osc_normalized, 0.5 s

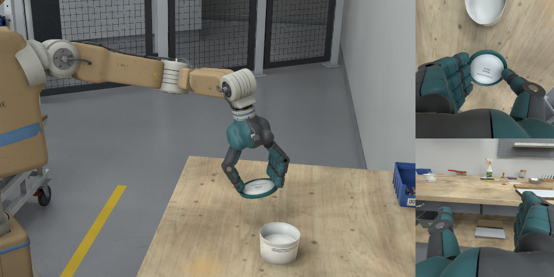R 636 -272 73, 66 75 -7, 75 -66 2, 156, tips 0 -96 181, 43 93 184, 14 93 184, -14 93 184, -43 93 184. L 475 605 140, 18 15 -97, -42 -88 -22, 73, tips 0 54 180, 43 -45 184, 14 -45 184, -14 -45 184, -43 -44 184. Camera 1556 -369 868, -74 55 -39, 59 81 1

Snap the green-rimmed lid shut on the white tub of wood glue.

[0.006, 0.002, -0.004, 0.000, 0.000, 0.001, -1.00, 0.000, 0.000, 0.000, 0.000, 0.000, 0.000, 0.000, 0.000, 0.000, 0.000, 0.000, 0.000, 0.000, 0.000, 0.000, 0.600, -0.192, 0.098, -0.191, 0.234, -0.004, 0.26, 0.000, 0.000, 0.000, 0.000, 0.000, 0.000, 0.000, 0.000, 0.000, 0.000, 0.000, 0.000, 0.000, 0.000, 0.000]
